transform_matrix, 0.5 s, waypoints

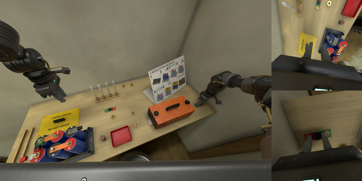R 543 -557 18, -1 0 -100, -44 90 0, 32. L 406 369 303, 0 0 -100, -94 -35 0, 27. Base. Camera 128 -1 679, 65 -1 -76, -1 -100 0
right matrix: -0.900 -0.437 -0.007 0.543 -0.437 0.900 -0.005 -0.557 0.008 -0.001 -1.000 0.018; gripper: 0.032
left matrix: 0.348 -0.938 -0.004 0.406 -0.938 -0.348 0.003 0.369 -0.005 0.003 -1.000 0.303; gripper: 0.027
base: 0.000 0.000 0.000

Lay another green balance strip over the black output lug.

right matrix: -0.900 -0.436 -0.004 0.542 -0.436 0.900 -0.005 -0.557 0.006 -0.003 -1.000 0.015
left matrix: 0.348 -0.938 -0.004 0.405 -0.938 -0.348 0.003 0.369 -0.004 0.003 -1.000 0.303
